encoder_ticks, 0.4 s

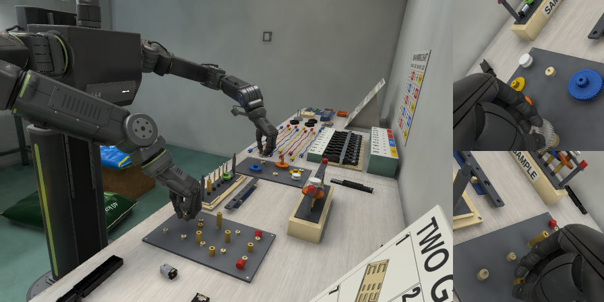R joints 96 56 -121 111 -130 37 -124, 523 -203 36, 0 0 -100, 93 38 0, 4, tips 12 31 105, 20 48 105, 5 47 106, -9 35 49, -18 35 44. L joints 60 62 -72 105 58 -51 28, 546 257 51, 0 0 -100, -94 33 0, 6, tips 13 -30 105, 20 -47 105, 6 -49 105, -9 -35 50, -18 -34 45. Torso joints 658. Base. Camera 829 -677 377, -39 86 -33, 90 43 6
3143,2683,667,3308,566,2467,634,4,12,31,105,20,48,105,5,47,106,-9,35,49,-18,35,44,2732,2757,1227,3239,2708,1468,2367,6,13,-30,105,20,-47,105,6,-49,105,-9,-35,50,-18,-34,45,658,0,0,2048

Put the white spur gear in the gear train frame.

3146,2683,667,3310,571,2469,631,0,12,39,102,19,44,104,6,43,104,-9,36,49,-18,35,44,2735,2757,1229,3240,2711,1465,2366,0,13,-36,103,19,-46,105,6,-45,103,-9,-35,50,-18,-34,46,658,0,0,2048
